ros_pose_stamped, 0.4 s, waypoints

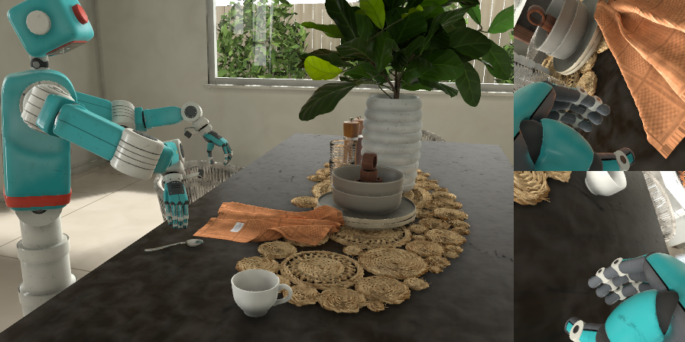R 288 -219 88, -1 0 -100, -13 -99 0, 27, tips 10 12 82, 14 49 83, 2 49 82, -8 50 80, -18 51 72. L 495 78 139, 2 -1 -100, -77 64 -2, 30, tips 10 -11 82, 14 -51 83, 3 -51 83, -8 -52 80, -18 -53 72. Camera -2 -1212 480, 42 87 -26, 90 -43 0
right_pose: {position: {x: 0.2884, y: -0.2192, z: 0.0878}, orientation: {x: -0.998, y: 0.065, z: 0.003, w: 0.001}}
right_gripper: {position: 0.0275}
right_thumb: {thumb_x: 0.0103, thumb_y: 0.0120, thumb_z: 0.0817}
right_index: {index_x: 0.0136, index_y: 0.0494, index_z: 0.0828}
right_middle: {middle_x: 0.0024, middle_y: 0.0494, middle_z: 0.0824}
right_ring: {ring_x: -0.0081, ring_y: 0.0497, ring_z: 0.0805}
right_little: {little_x: -0.0182, little_y: 0.0514, little_z: 0.0722}
left_pose: {position: {x: 0.4953, y: 0.0783, z: 0.1387}, orientation: {x: -0.425, y: 0.905, z: -0.009, w: 0.005}}
left_gripper: {position: 0.0302}
left_thumb: {thumb_x: 0.0099, thumb_y: -0.0110, thumb_z: 0.0821}
left_index: {index_x: 0.0138, index_y: -0.0511, index_z: 0.0831}
left_middle: {middle_x: 0.0027, middle_y: -0.0511, middle_z: 0.0828}
left_ring: {ring_x: -0.0082, ring_y: -0.0519, ring_z: 0.0804}
left_little: {little_x: -0.0182, little_y: -0.0527, little_z: 0.0720}

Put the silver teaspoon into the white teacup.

right_pose: {position: {x: 0.2842, y: -0.1612, z: 0.0251}, orientation: {x: -0.995, y: 0.102, z: 0.002, w: -0.001}}
right_gripper: {position: 0.0273}
right_thumb: {thumb_x: 0.0096, thumb_y: 0.0125, thumb_z: 0.0817}
right_ring: {ring_x: -0.0081, ring_y: 0.0499, ring_z: 0.0805}
right_little: {little_x: -0.0185, little_y: 0.0514, little_z: 0.0725}
left_pose: {position: {x: 0.4952, y: 0.0791, z: 0.1386}, orientation: {x: -0.425, y: 0.905, z: -0.010, w: 0.004}}
left_thumb: {thumb_x: 0.0100, thumb_y: -0.0107, thumb_z: 0.0821}
left_middle: {middle_x: 0.0027, middle_y: -0.0510, middle_z: 0.0828}
left_ring: {ring_x: -0.0082, ring_y: -0.0514, ring_z: 0.0803}
left_little: {little_x: -0.0186, little_y: -0.0529, little_z: 0.0724}
